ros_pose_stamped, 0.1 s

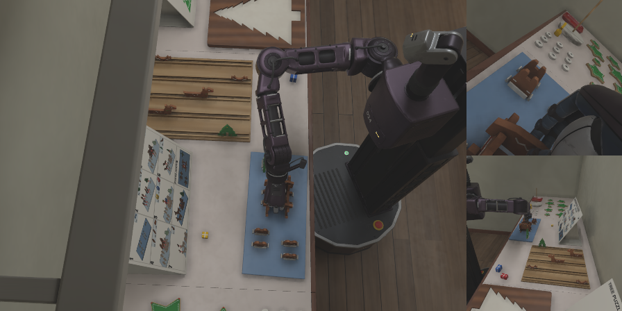R 445 100 84, -2 4 -100, 37 93 3, 4, tips 13 31 104, 20 47 105, 5 47 105, -9 36 47, -18 35 43. Base. Camera 705 425 1485, -12 -35 -93, -95 30 0
pose: {position: {x: 0.4450, y: 0.0999, z: 0.0842}, orientation: {x: -0.187, y: -0.982, z: -0.016, w: 0.014}}
gripper: {position: 0.0039}
thumb: {thumb_x: 0.0133, thumb_y: 0.0309, thumb_z: 0.1040}
index: {index_x: 0.0199, index_y: 0.0472, index_z: 0.1051}
middle: {middle_x: 0.0052, middle_y: 0.0475, middle_z: 0.1047}
ring: {ring_x: -0.0088, ring_y: 0.0357, ring_z: 0.0470}
little: {little_x: -0.0182, little_y: 0.0353, little_z: 0.0426}
base: {forward: 0.0000, left: 0.0000, turn_left: 0.000}

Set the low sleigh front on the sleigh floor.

pose: {position: {x: 0.4451, y: 0.0997, z: 0.0766}, orientation: {x: -0.187, y: -0.982, z: -0.016, w: 0.014}}
gripper: {position: 0.0000}
thumb: {thumb_x: 0.0143, thumb_y: 0.0410, thumb_z: 0.1009}
index: {index_x: 0.0187, index_y: 0.0412, index_z: 0.1030}
middle: {middle_x: 0.0048, middle_y: 0.0440, middle_z: 0.1032}
ring: {ring_x: -0.0085, ring_y: 0.0355, ring_z: 0.0471}
little: {little_x: -0.0178, little_y: 0.0353, little_z: 0.0426}
base: {forward: 0.0001, left: 0.0000, turn_left: 0.000}
